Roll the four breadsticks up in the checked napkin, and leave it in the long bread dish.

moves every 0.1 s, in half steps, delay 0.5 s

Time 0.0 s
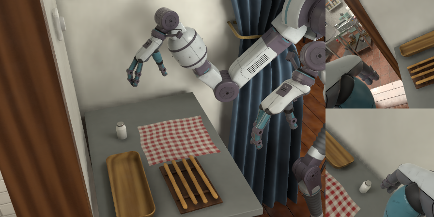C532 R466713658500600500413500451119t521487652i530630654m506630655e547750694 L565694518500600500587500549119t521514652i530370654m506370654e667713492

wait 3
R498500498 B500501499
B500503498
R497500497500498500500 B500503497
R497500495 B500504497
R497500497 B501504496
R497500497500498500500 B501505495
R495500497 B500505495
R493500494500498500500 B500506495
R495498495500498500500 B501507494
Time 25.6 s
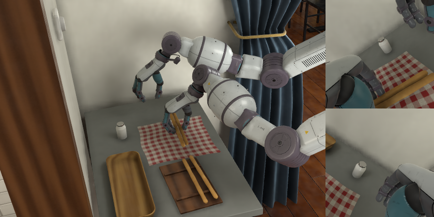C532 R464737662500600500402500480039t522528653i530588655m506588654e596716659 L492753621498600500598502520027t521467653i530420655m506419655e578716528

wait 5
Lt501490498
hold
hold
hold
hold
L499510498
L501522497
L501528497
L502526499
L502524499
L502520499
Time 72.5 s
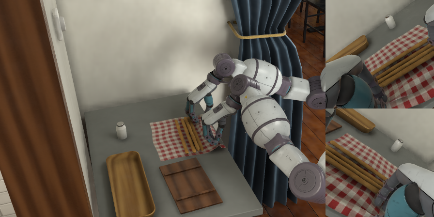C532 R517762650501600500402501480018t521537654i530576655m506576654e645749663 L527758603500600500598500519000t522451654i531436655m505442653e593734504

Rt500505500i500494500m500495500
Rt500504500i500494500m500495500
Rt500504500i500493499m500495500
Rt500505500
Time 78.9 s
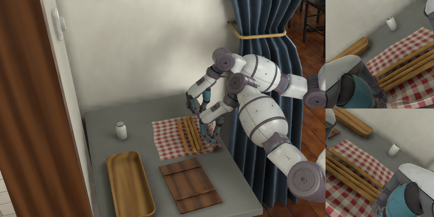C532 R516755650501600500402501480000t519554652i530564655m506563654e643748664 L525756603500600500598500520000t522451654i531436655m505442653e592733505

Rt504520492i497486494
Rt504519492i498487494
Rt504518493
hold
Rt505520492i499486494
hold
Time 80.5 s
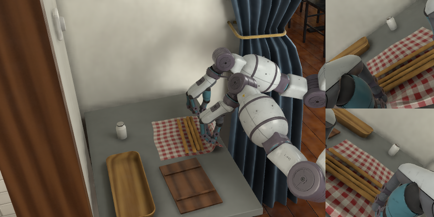C532 R516755650501600500402501480000t519555652i531564655m506563654e643748664 L525756603500600500598500520000t522451654i531436655m505442653e592733505

Rt504511496i500491496
hold
Rt504512495i499490496m500496498
Rt504517493i498487495m500495497
Rt504520492i498485494m500494497
Rt505521491i499484493
Rt505519492i500485493
Rt505518493i499486494
Rt505519492i498486494
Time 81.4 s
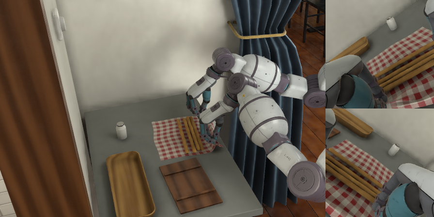C532 R516755650501600500402501480000t520554652i530564655m506563654e643748664 L525756603500600500598500520000t522451654i531436655m505442653e592733505

Rt505521492i498485494m501494497
Rt505520492i499485494
Rt504518493i499486494
Rt503512496i498491496m500496498
Ri499490496
hold
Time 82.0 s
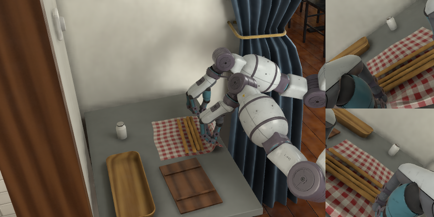C532 R516755650501600500402501480000t519555652i531564655m506563654e643748664 L525756603500600500598500520000t522451654i531436655m505442653e592733505

Rt504511496i499491496m501497498
Rt503509497i499492497m501497499
Rt503510496i499491496
Rt504514495i499489496m500495498
Rt503512496i499490496m500496498
Rt504513495i498489496m500496498
Rt503509497i499492497m500497499
Ri499492497
Rt503508497i499492497
Rt503506498i499494498m501498499
hold
Rt503510497i499492497m501498498
Rm500497498
Rt503511496i499491496
hold
R503500501t503504498i500498498m500503499
R507500502t502485501i500513500m500517502
R510502503t502471502i500526501m499528501 L500502500
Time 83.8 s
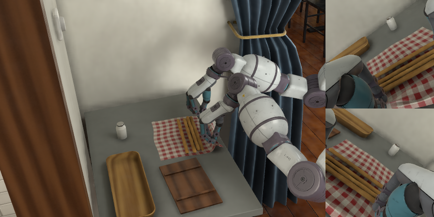C532 R516755650501600500402501480000t519554652i530564655m506563654e643748664 L525756603500600500598500520000t522451654i531436655m505442653e592733505

R510504503t503473502i500531502m500524501
R511506502t501479500i500519500m500515499 L498502501
R511506502m501507499 L498502501
R511508502
R512508504m500502500 L501502502
R511510502 L500504500
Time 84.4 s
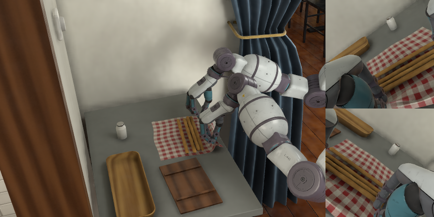C532 R517755650501600500402501480013t521543653i530575655m505578655e644748664 L525756603500600500598500519000t522451654i531436655m505442653e592733505

R510510503 L500504500
R507510502 L500504500
R504508500
R502508499 L500502500
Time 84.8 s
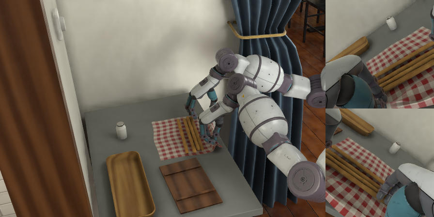C532 R520757651501600500402501480051t522523653i530594655m506594654e647749665 L524756603500600500598500520000t522451654i531436655m505442653e592733505

R500508500 L500502500
hold
hold
hold
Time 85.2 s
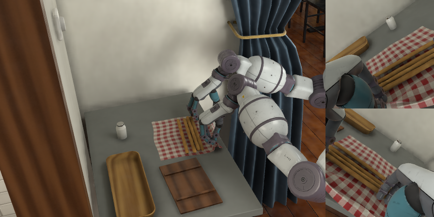C532 R522759651501600500402501480052t522522653i530594655m506594654e649749665 L524757603500600500598500519000t522451654i531436655m505442653e592733505

R500502500
R500506500501500502500
R500510500
R500510500
